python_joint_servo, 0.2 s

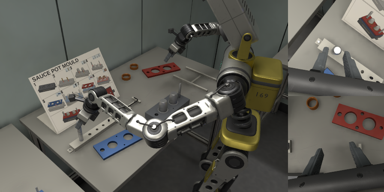R joints 62 74 -58 131 -118 88 66, 419 -302 185, 46 -10 -88, -22 -98 0, 60. L joints 67 42 -60 71 -124 70 26, 644 319 129, 50 1 -87, 3 -100 0, 34. Torso joints 469. Base. Camera 76 1055 944, 28 -75 -60, -94 -35 1
right.servo_j([1.082, 1.286, -1.007, 2.287, -2.061, 1.529, 1.151])
right.gripper.move(0.060)
left.servo_j([1.168, 0.735, -1.044, 1.232, -2.156, 1.220, 0.455])
left.gripper.move(0.034)
torso.move(0.469)
base.move(0.000, 0.000, 0.000)

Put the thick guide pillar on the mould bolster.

left.servo_j([1.156, 0.696, -1.056, 1.161, -2.176, 1.170, 0.434])
